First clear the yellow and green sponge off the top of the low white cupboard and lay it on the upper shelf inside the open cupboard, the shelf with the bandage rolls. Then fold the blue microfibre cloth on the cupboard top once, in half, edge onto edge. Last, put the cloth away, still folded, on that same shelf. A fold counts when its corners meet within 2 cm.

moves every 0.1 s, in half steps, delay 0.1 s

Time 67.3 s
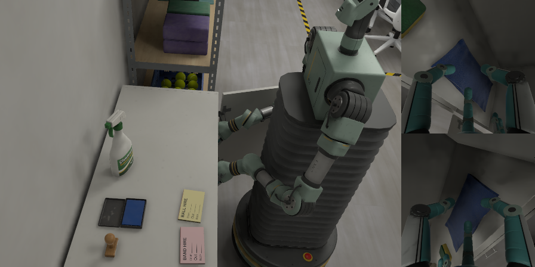C544 R528810564419559499559580490057t500463647i531518647m468518647e636767595 L525810505419556516444417509057t500536647i531481647m468482647e603759437

R562452494496498490500e529490535 L562454492502498490500
R538472495496500494500 L538472495
hold
hold
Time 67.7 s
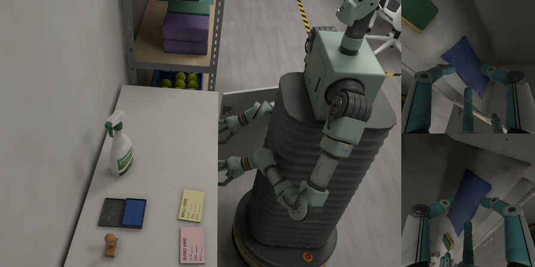C544 R538803563423564497563577488057t500463647i531518647m468518647e642765602 L535803504422560516440420507057t500536647i531481647m468482647e607757430

hold
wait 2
L502496502
L500496502
hold
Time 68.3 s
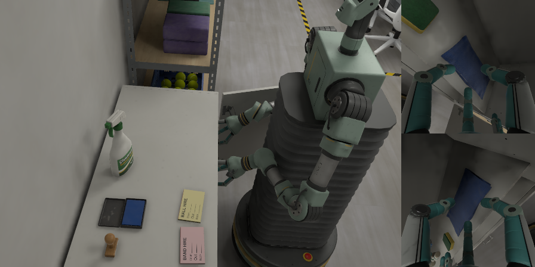C544 R538803563423564497563576488057t500463647i531518647m468518647e643765602 L535803504422560516440420507057t500536647i531481647m468482647e607757430

L500498502
hold
hold
hold
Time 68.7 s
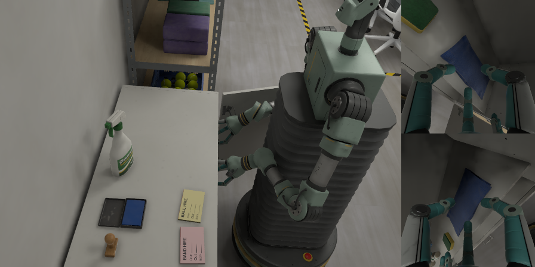C544 R538803563423564497563576488057t500463647i531518647m468518647e643765602 L535803504422560516440420507057t500536647i531481647m468482647e607757431

hold
hold
hold
hold
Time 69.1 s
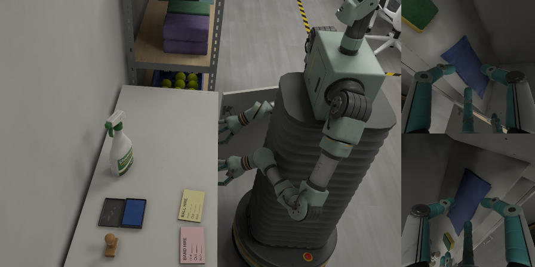C544 R538803563423564497563576488057t500463647i531518647m468518647e643765602 L535803504422560516440420507057t500536647i531481647m468482647e607757431

done
